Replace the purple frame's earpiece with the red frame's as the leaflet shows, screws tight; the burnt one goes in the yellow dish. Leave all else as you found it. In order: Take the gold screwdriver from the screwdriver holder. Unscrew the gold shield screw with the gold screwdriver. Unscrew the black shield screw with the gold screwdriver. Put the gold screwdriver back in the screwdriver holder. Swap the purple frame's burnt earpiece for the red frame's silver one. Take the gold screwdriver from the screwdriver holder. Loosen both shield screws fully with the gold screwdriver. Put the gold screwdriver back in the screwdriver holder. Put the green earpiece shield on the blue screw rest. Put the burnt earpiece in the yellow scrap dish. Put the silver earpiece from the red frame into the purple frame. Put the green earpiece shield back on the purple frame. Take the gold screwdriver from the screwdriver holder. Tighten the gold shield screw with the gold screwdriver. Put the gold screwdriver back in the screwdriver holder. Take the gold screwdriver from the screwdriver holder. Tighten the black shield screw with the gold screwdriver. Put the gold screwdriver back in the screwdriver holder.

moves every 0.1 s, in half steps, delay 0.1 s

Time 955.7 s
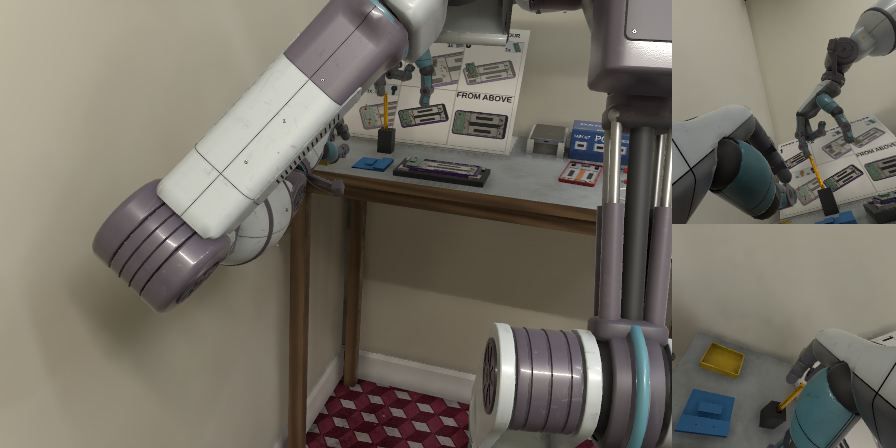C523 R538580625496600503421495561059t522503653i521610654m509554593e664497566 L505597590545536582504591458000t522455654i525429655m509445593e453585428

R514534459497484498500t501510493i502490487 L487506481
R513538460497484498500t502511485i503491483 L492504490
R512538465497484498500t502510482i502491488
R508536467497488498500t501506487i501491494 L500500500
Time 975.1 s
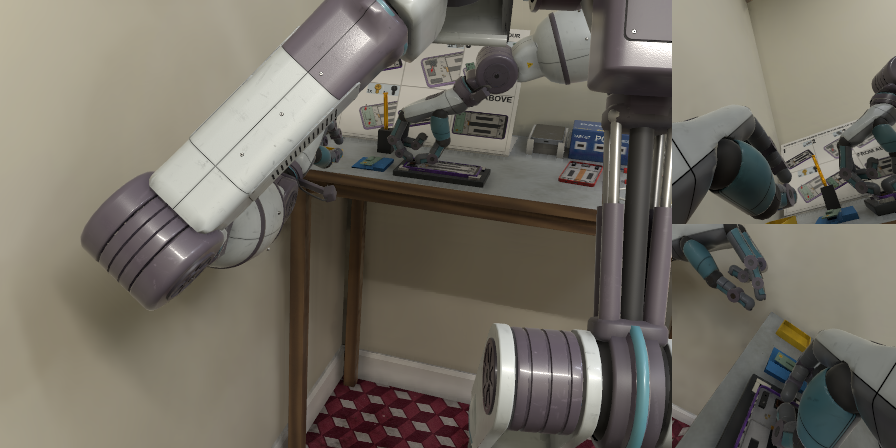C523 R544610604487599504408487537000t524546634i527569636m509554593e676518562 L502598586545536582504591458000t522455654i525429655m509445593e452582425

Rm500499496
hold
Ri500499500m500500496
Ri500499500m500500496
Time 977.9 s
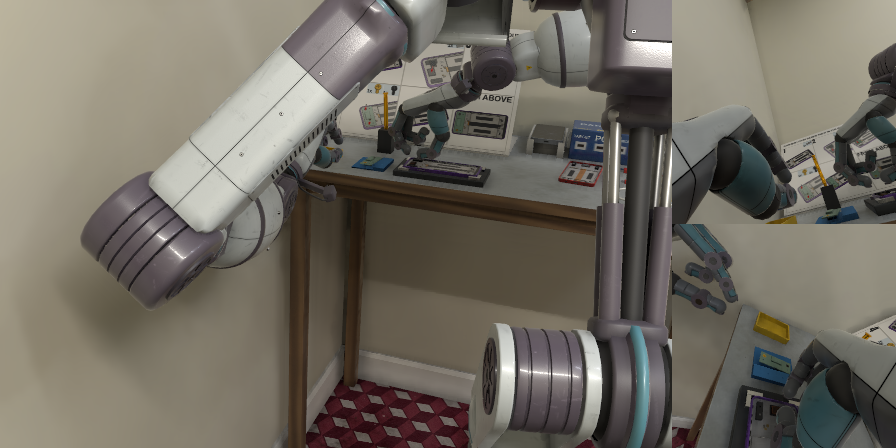C523 R544607604490599505424490564003t524542633i526576636m508554593e679528559 L502598586545536582504591458000t522455654i525429655m509445593e452582425

R501498498500532497500
R498500499498534499500
R498500499498534499500
R500502497498534496500
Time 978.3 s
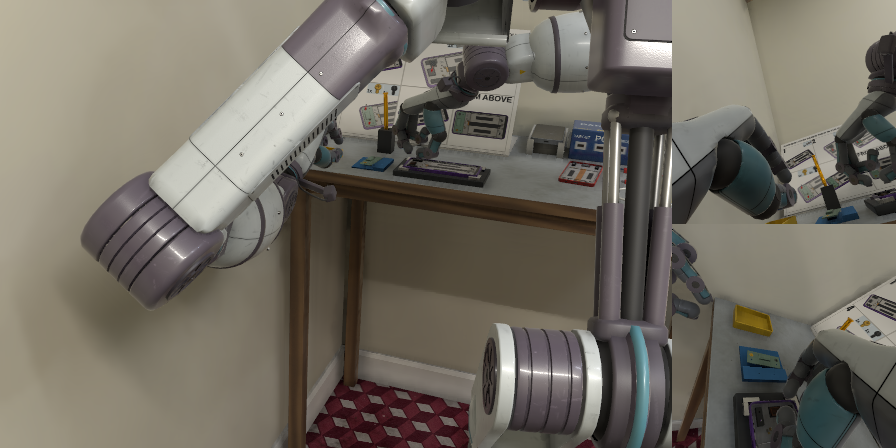C523 R544607604492600505442491581003t524542633i526576636m508554593e677535558 L502598586545536582504591458000t522455654i525429655m509445593e452582425

R498500499498536496500
R498500499498536499500
R500502497498536499500
R498502496498534496500
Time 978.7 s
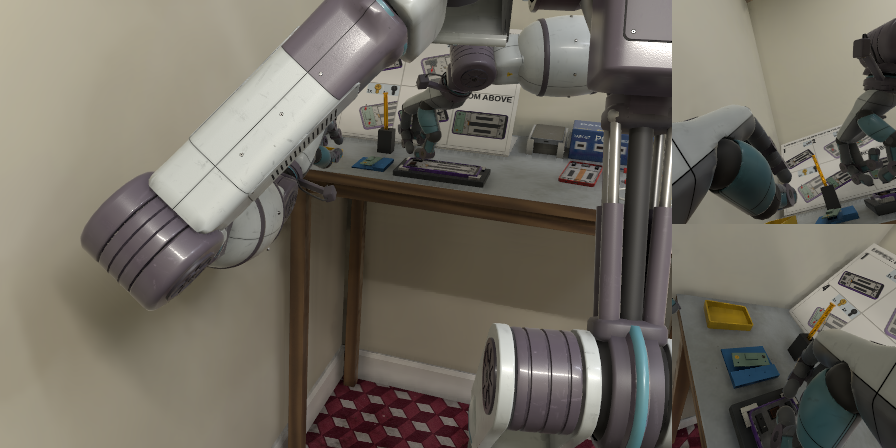C523 R545607604494600505469494595003t524542633i526576636m508554593e671541558 L502598586545536582504591458000t522455654i525429655m509445593e452582425

R497502498498534496500
R498500499498534496500
R500500497497534498500
R500500497497532498500
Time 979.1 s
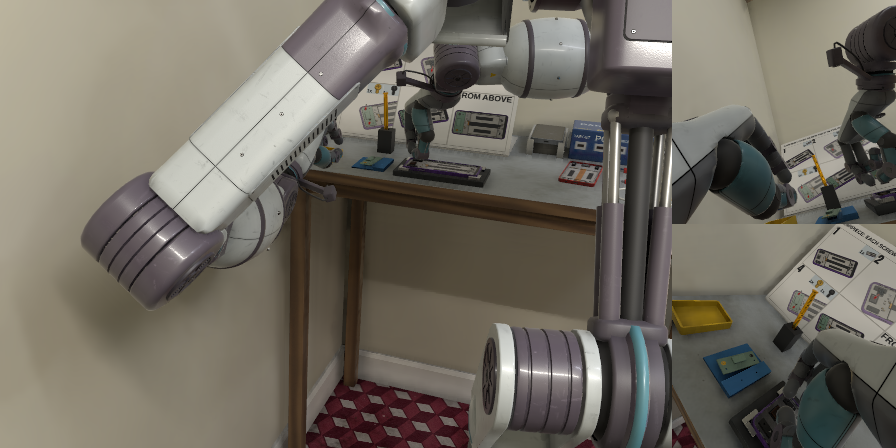C523 R545607604496600504491496599003t524542633i526576636m508554593e665544559 L502598586545536582504591458000t522455654i525429655m509445593e452582425

R500502497498532496500
R498502499498530496500
R497504498497528498500e461500507
R500506497497528498500e464482514
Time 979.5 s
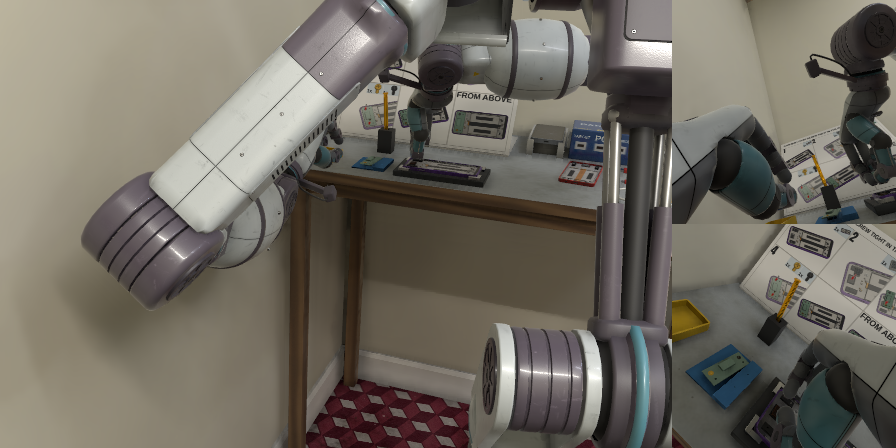C523 R545607603498600503514498599003t524542633i526576636m508554593e658547560 L502598586545536582504591458000t522455654i525429655m509445593e452582425

R500504497498526496500e464468516
R500504500498524496500e466462518
R497504498497520498500e469462517
R498504499498516499500e476472513
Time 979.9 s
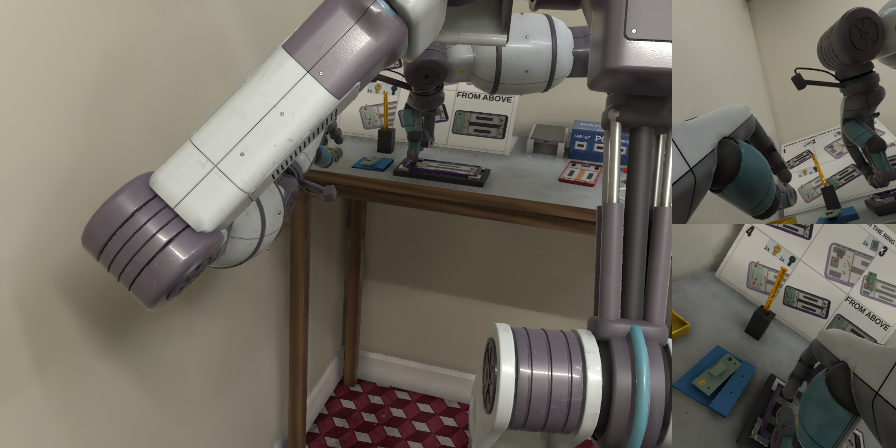C523 R545608603499600501533499594003t524542633i526576636m508554593e651541563 L502598586545536582504591458000t522455654i525429655m509445593e452582425

hold
hold
hold
hold
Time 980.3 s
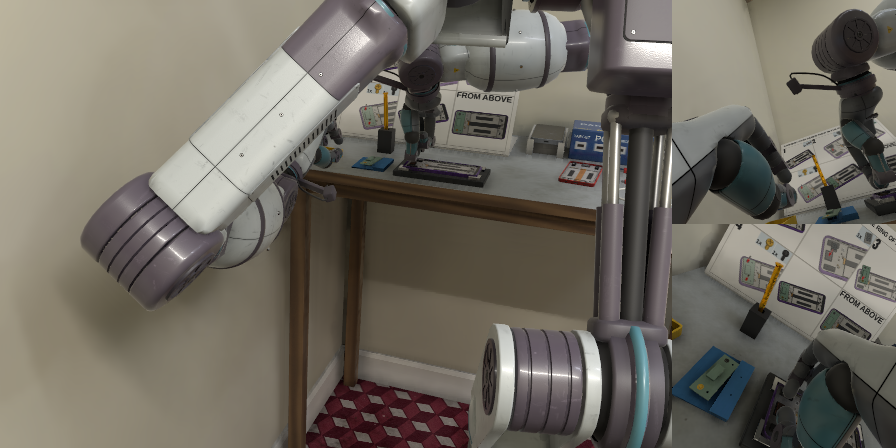C523 R544609603500600501538499593003t524542633i526576636m508554593e648538564 L502598586545536582504591458000t522455654i525429655m509445593e452582425

R500504500
R500506500t501502499i501497499m500500498
R500506500t500501500i500498500m500500501
R500504500t500501500i500499500m500500501
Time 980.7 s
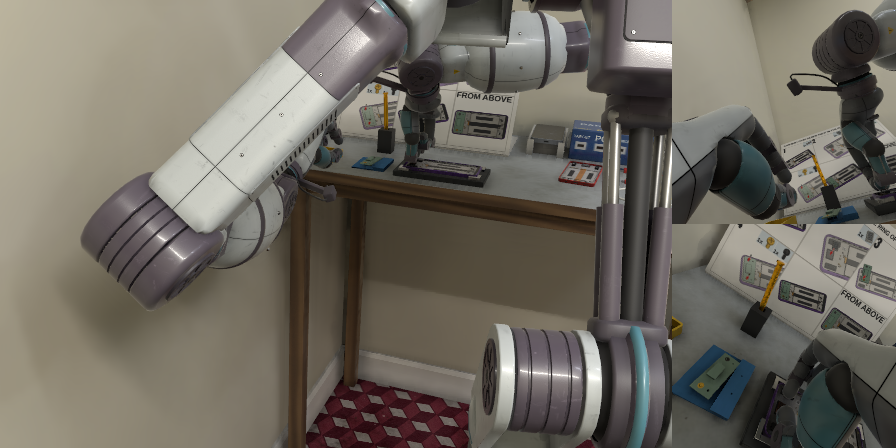C523 R544609603500600501538500593001t524543633i527574635m508554592e648538564 L502598586545536582504591458000t522455654i525429655m509445593e452582425

R501506498t500503499i500497499m500500498
Rt500501500i500499500m500501500
R503504500m500500501
Rt500499501
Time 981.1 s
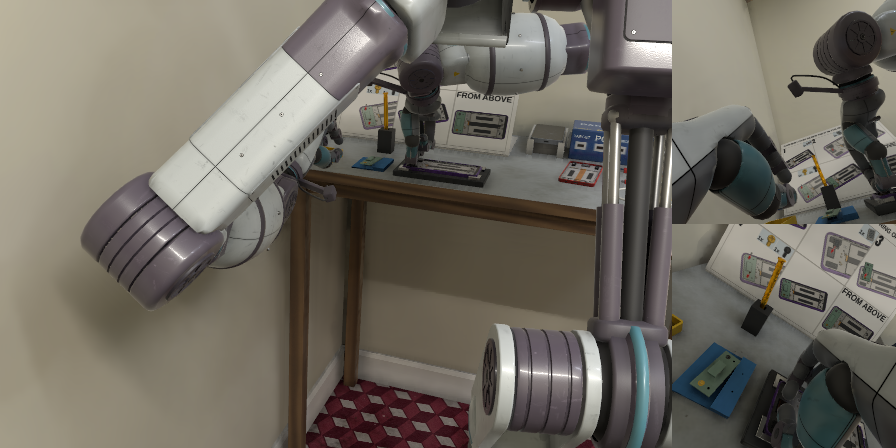C523 R545610602500600501538500593000t524544633i527573635m508555592e648539564 L502598586545536582504591458000t522455654i525429655m509445593e452582425

R500502500i500501500
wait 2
R500502500
R500504500
R500506500
R500506500i500501501
hold
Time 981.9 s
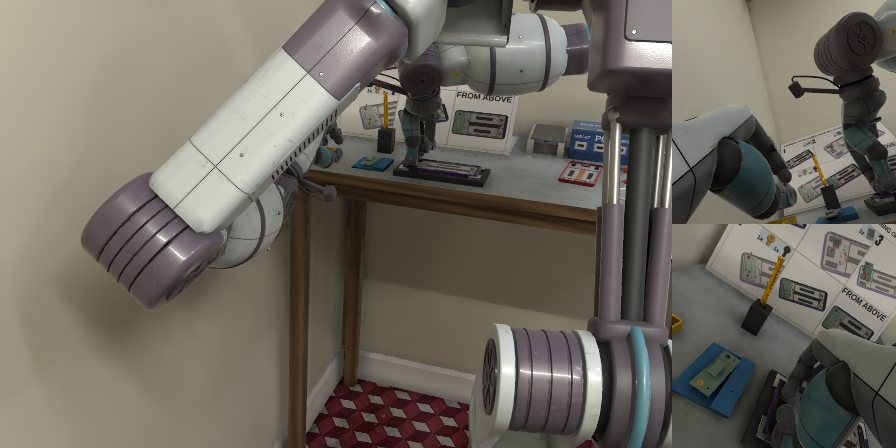C523 R545611603500600501538499593000t524544633i527573634m508554593e648539564 L502598586545536582504591458000t522455654i525429655m509445593e452582425

Rt500499500i499501502
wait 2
Rt500501500
Rt500504500i500497501
Rt500505500i500496501
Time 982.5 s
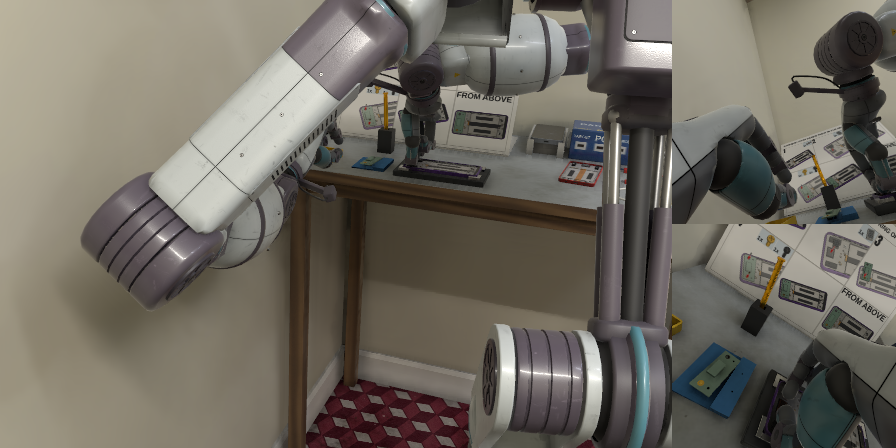C523 R545611603500600501538499593000t524543633i527573635m508554593e648539564 L502598586545536582504591458000t522455654i525429655m509445593e452582425

R500506497t500505500i501495500
Rt500504500i501495500
Rt500504500i500499500
Rt500499499i500499499
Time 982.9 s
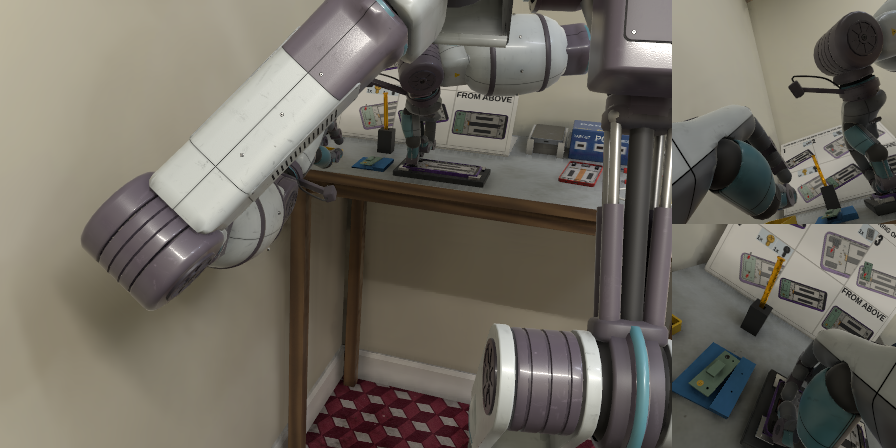C523 R545611603500600501538499593000t524549633i527570636m508554593e648539564 L502598586545536582504591458000t522455654i525429655m509445593e452582425

Rt500500498i500497498m500500497
Rm500499496
Rm500499496
Rt500501500m500500496
